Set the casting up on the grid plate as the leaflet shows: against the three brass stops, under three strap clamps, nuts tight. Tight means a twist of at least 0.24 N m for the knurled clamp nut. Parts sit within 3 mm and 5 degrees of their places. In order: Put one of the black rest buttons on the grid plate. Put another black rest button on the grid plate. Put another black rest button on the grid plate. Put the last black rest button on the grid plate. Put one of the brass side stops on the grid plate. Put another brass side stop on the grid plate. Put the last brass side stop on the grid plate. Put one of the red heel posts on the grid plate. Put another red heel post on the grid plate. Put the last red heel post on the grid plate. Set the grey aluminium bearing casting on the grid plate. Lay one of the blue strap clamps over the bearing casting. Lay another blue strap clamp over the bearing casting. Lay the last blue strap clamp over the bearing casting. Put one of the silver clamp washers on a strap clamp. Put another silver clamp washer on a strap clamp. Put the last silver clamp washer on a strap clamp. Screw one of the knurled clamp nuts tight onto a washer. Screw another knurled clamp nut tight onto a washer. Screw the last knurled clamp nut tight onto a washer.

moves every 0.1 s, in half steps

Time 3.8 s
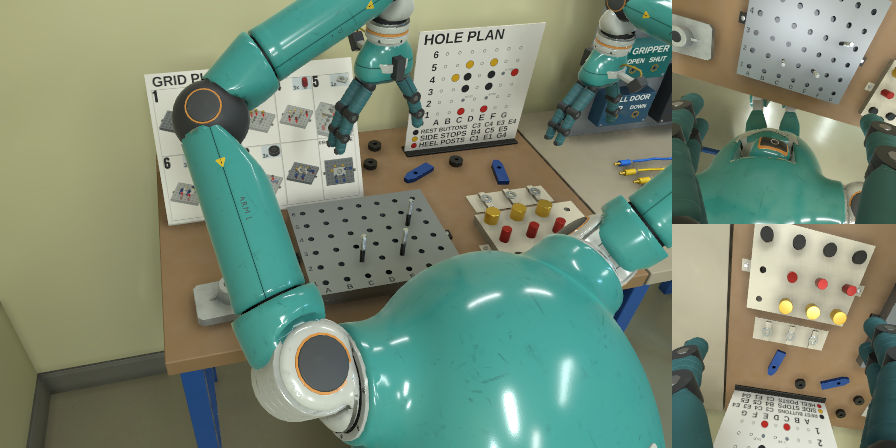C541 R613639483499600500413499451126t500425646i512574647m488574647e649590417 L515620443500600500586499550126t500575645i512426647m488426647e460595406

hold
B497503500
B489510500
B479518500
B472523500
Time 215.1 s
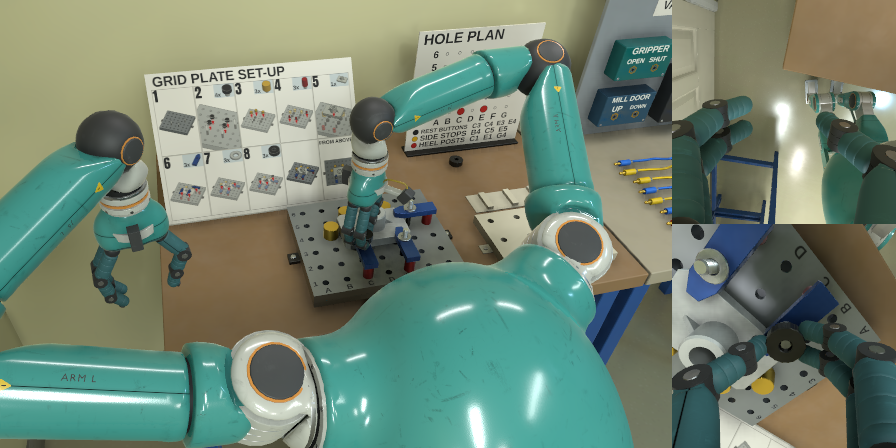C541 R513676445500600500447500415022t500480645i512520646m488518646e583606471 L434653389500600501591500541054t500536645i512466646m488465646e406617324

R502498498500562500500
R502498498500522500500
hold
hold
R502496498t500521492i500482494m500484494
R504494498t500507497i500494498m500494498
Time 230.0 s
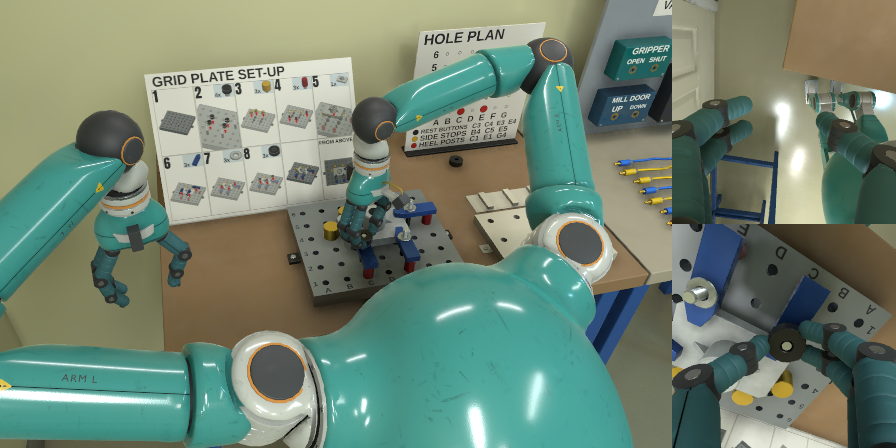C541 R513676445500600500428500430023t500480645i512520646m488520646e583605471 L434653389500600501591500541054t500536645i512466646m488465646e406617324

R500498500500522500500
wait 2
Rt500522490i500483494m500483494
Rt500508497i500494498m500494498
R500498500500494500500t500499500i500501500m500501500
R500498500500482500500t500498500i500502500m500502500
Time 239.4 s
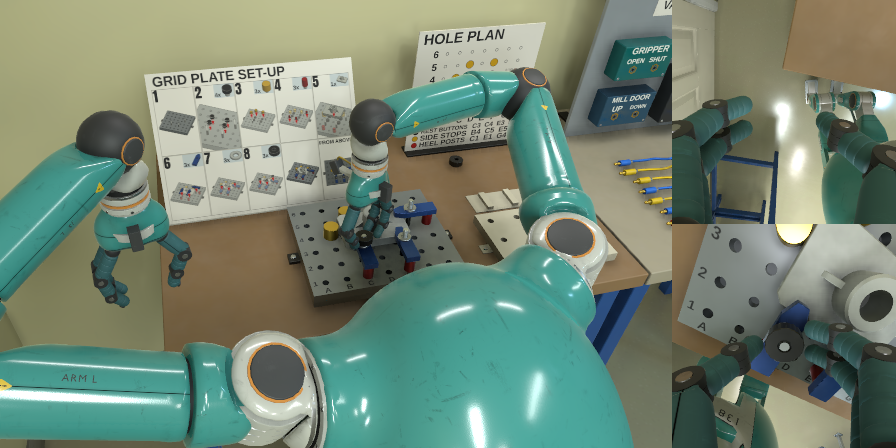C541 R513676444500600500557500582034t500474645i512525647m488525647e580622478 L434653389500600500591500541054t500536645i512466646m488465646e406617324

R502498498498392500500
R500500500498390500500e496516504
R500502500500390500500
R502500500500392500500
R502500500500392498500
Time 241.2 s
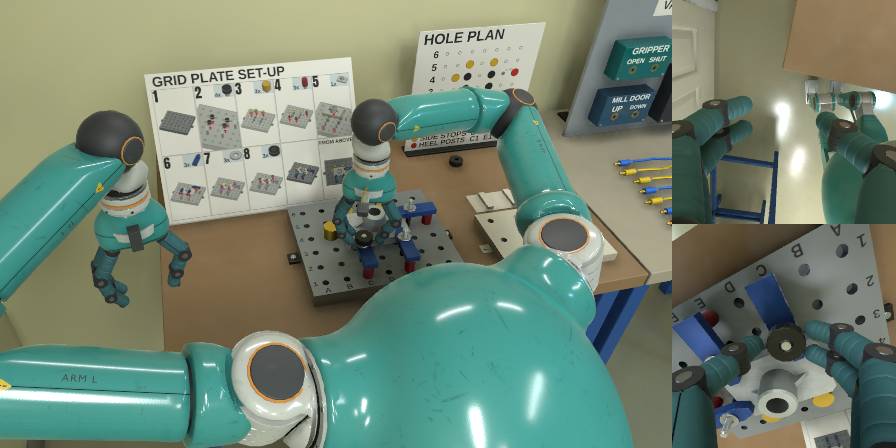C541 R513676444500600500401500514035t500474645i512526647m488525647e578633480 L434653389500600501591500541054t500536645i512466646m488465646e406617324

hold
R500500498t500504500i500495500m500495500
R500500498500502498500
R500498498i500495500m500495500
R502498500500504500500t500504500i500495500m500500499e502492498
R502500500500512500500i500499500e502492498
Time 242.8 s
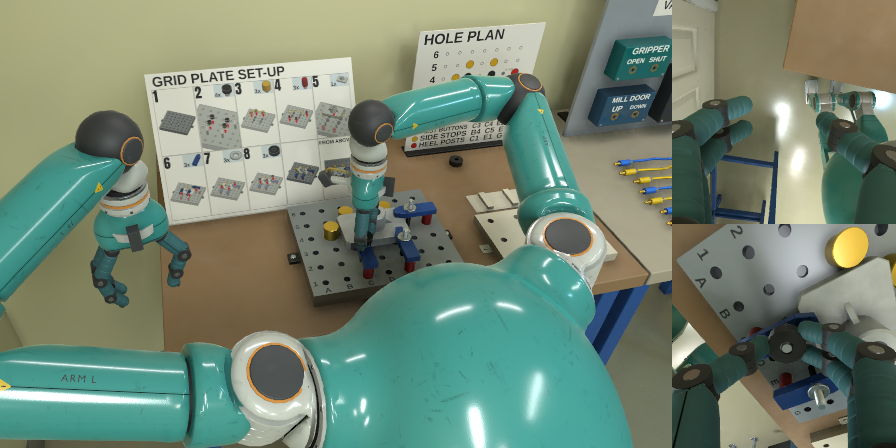C541 R512677444500600500526500596022t500480644i512519646m488521646e579625478 L434653389500600501591500541054t500536645i512466646m488465646e406617324

R504500500500606500500
R504500500500606500500
R504500500502604500500
R504500500502604500500e504480494
R504500498500604500500
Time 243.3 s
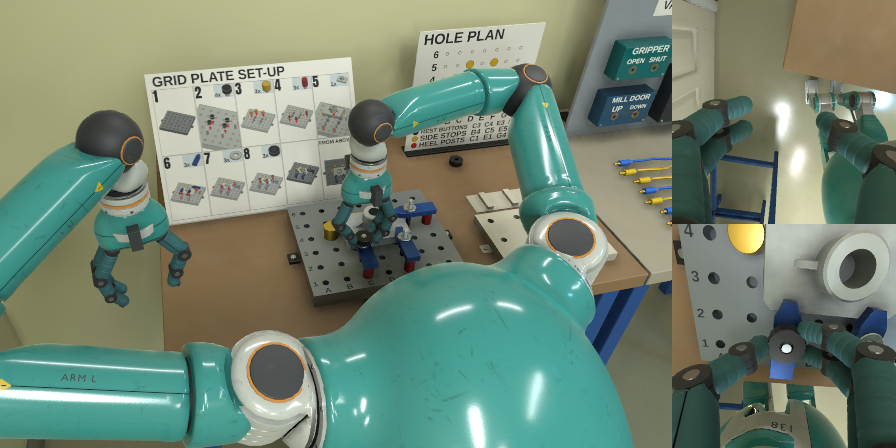C541 R512677444500600500595500531022t500480644i512519646m488521646e580620477 L434652389500600501591500541054t500536645i512466646m488465646e406617324

R504500498500604500500e504478492
R504500498500604500500
R504500498500604500500
R502500498500604500500
R502500498500604500500e500476490
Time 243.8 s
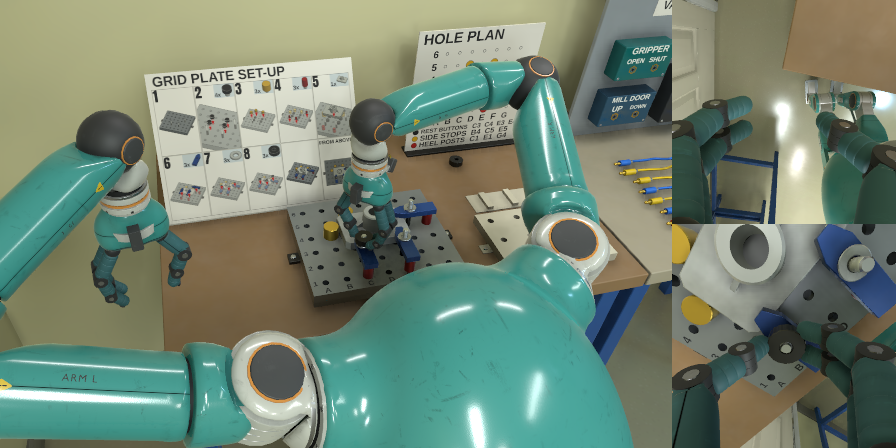C541 R513677445500600500579500438022t500480644i512519646m488520646e582615475 L434653389500600501591500541054t500536645i512466646m488465646e406617324

R502500498500596500500
R502500498500560500500
R500500498500522500500
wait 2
Rt500520491i500485494m500483494
Rt500507498i500495499m500494499
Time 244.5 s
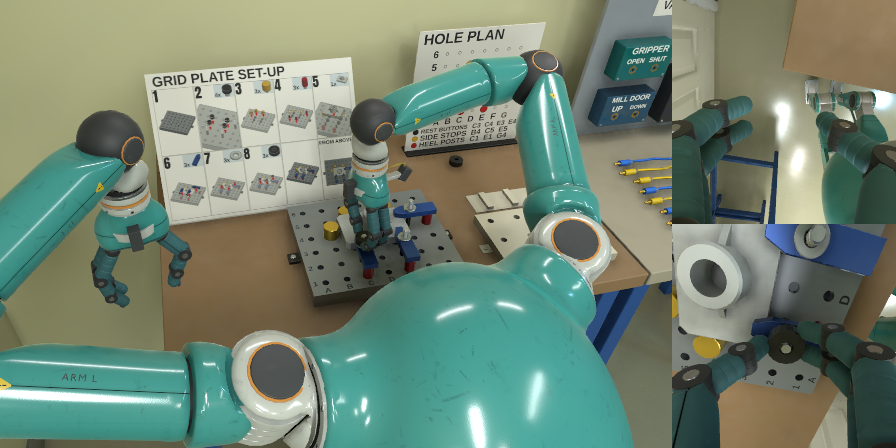C541 R513677445500600500552500414023t500480644i512519646m488521646e582612474 L434653389500600501591500541054t500536645i512466646m488465646e406617324

R500498498500494500500t500499500i500501500m500501500
R500500498500488500500t500498500i500502500m500502500
R500500498500484500500t500498500i500503500m500503500
R500500498500482498500t500498500i500503500m500503500
R500500500500488498500
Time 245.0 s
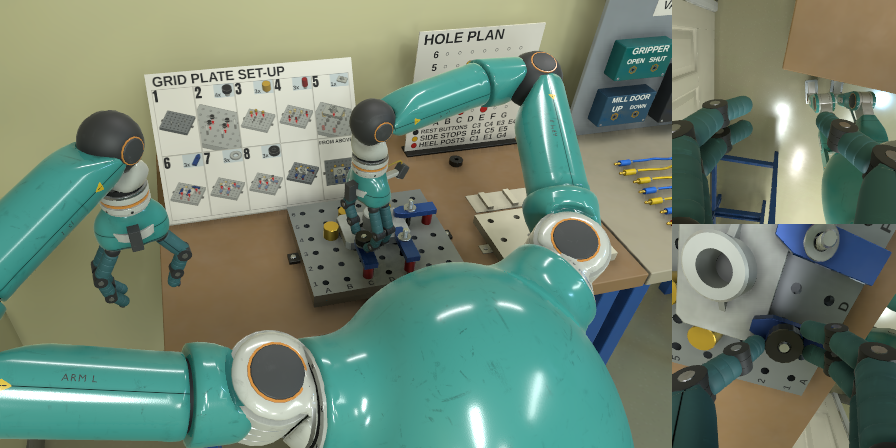C541 R513677444501600500562500421030t500475645i512522646m488524647e582613475 L434653389500600501591500541054t500536645i512466646m488465646e406617324

hold
hold
R498500502500500502500t500503500i500496500m500496500
Rt500504500i500495500m500495500
Rm500495500
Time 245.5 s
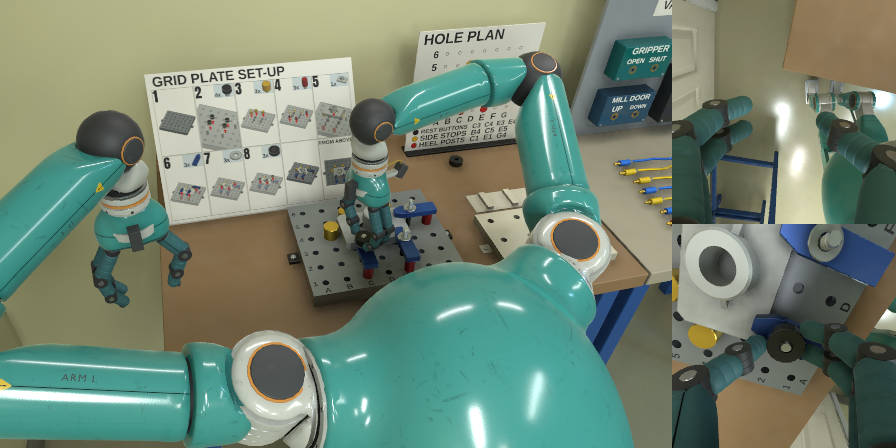C541 R513677445500600500562500422027t500477645i512521647m488522647e582613475 L434653389500600501591500541054t500536645i512466646m488465646e406617324

R498500500t500499500i500499500m500499500
R498500500500502500500t500510496i500492497m500492497
R498502500500508500500t500521492i500483494m500483494
R500500502500536500500t500528487i500477491m500477491
R500500500500568500500i500478491
R500500500500582500500t500527487i500477491m500477491e502482492
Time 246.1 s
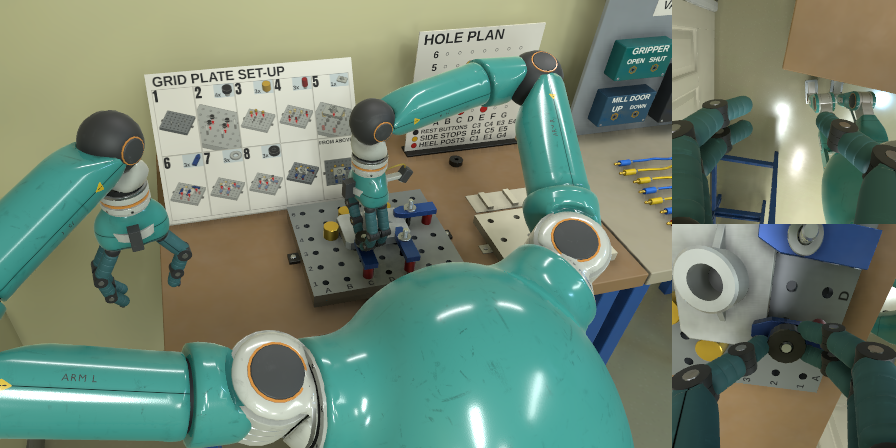C541 R513677445500600500539500408023t500480644i512519646m488520646e582612474 L434653389500600501591500541054t500536645i512466646m488465646e406617324

R500500500502582500500
R500500500502582500500
R500500500500578502500i500478491
R498498500500550502500
hold
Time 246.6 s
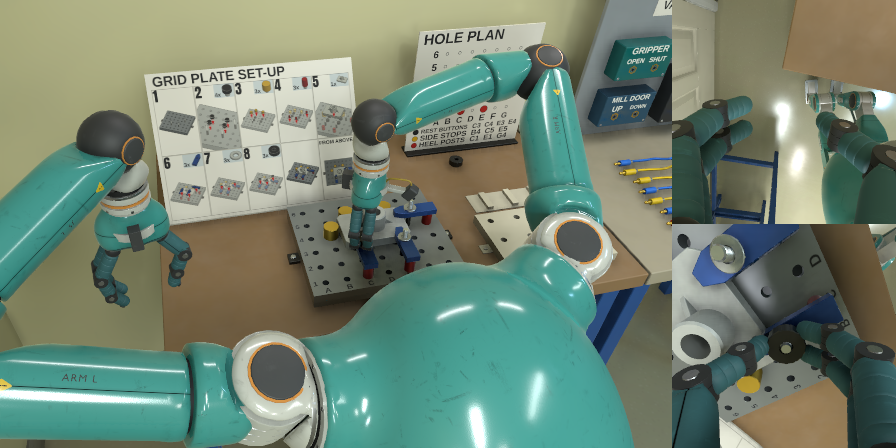C541 R513677445500600500474500403022t500480644i512518646m488520646e583609473 L434652389500600501591500541054t500536645i512466646m488465646e406617324

R496500502500504500500
hold
Rt500521491i500484494m500483494
Rt500507498i500494499m500494499
R496498502500500500500t500499500i500501500m500501500
R496500502500496500500t500498500i500502500m500502500
R496500502502490500500t500497500i500503500m500503500
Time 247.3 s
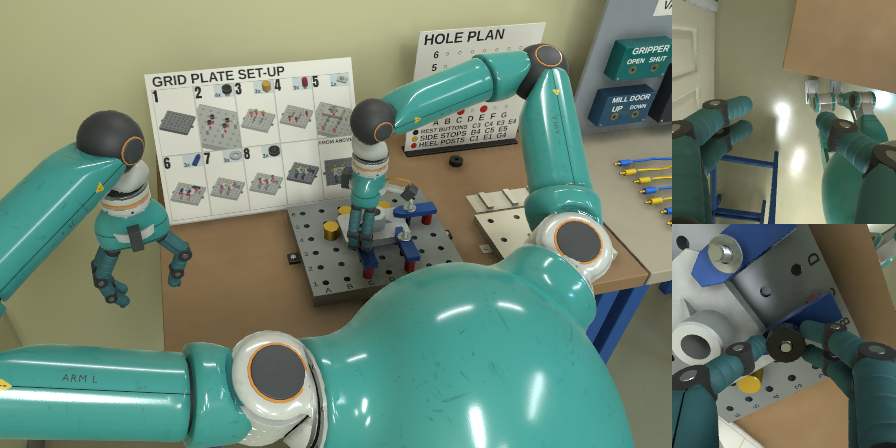C541 R513677445500600500475500403028t500477645i512522647m488522647e582609473 L434652389500600501591500541054t500536645i512466646m488465646e406617324

R498500502500484500500
R500500500500480500500m500502500
R502500500500486500500i500500499
hold
R500500500t500501500
hold
Rt500503501i500497501m500496500
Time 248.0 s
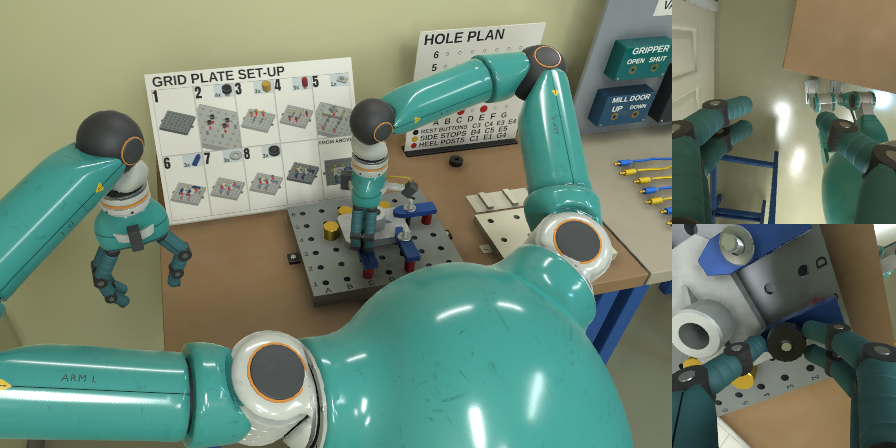C541 R513677445500600500486500401030t500476645i512523646m488525647e582609473 L434653389500600501591500541054t500536645i512466646m488465646e406617324

Rt500504501i500496501m500495500
Ri500499500m500495500
R500502500500502500500t500499500i500501500m500498500
Rt500511496i500491497m500492497
R500502500500502500500t500522490i500482494m500484494
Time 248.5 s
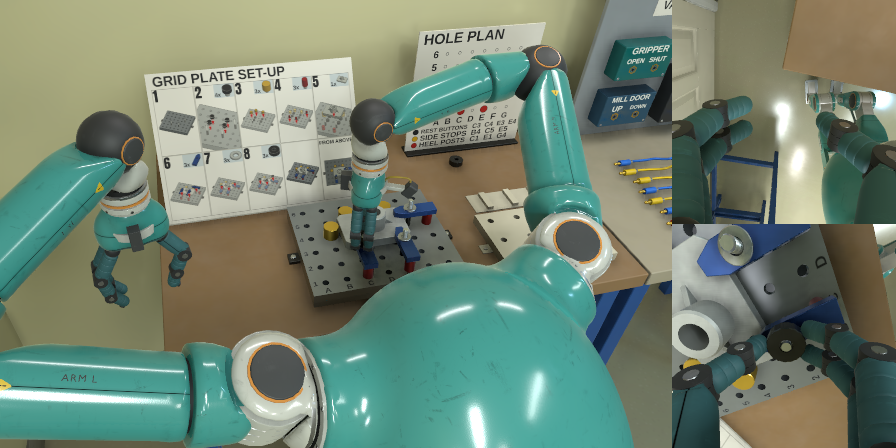C541 R513677445500600500485500401025t500479645i512521646m488521646e582609473 L434653389500600501591500541054t500536645i512466646m488465646e406617324

R500500500500510500500t500524489i500481493m500483493e502490496
R502500498500550500500t500520492i500484495m500485495
R502498498502584500500t500521491i500483494m500483494
R498498500502562500500t500524489i500482493m500481493
R498500500500524500500t500527487i500480492m500478491
